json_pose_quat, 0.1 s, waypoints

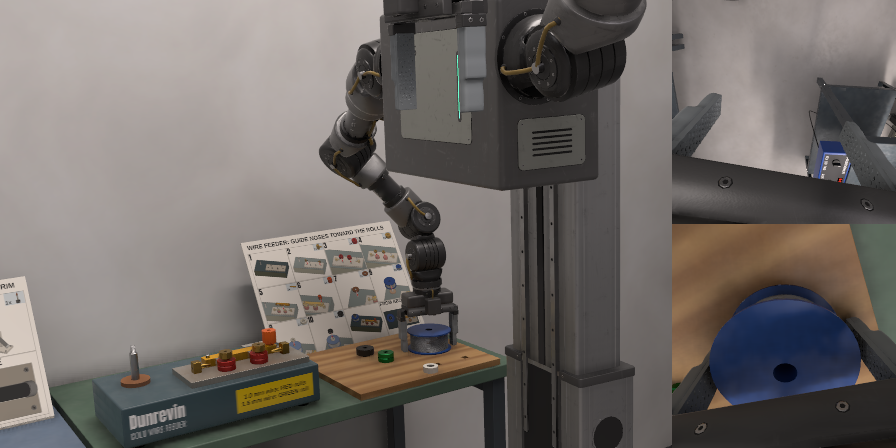R -139 -524 787, 0 0 -100, -99 14 0, 109. L 411 481 1386, 0 0 -100, 0 100 0, 110. Base. Camera 849 1226 1417, -40 -90 -17, -91 41 -5
{"right": {"position": [-0.139, -0.524, 0.787], "rotation": [0.000, 0.656, -0.755, -0.001], "gripper": 0.109}, "left": {"position": [0.411, 0.481, 1.386], "rotation": [0.000, 0.000, -1.000, 0.000], "gripper": 0.110}, "base": [0.000, 0.000, 0.000]}

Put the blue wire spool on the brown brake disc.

{"right": {"position": [-0.139, -0.523, 0.788], "rotation": [-0.001, 0.654, -0.756, -0.002], "gripper": 0.087}, "left": {"position": [0.411, 0.482, 1.386]}}
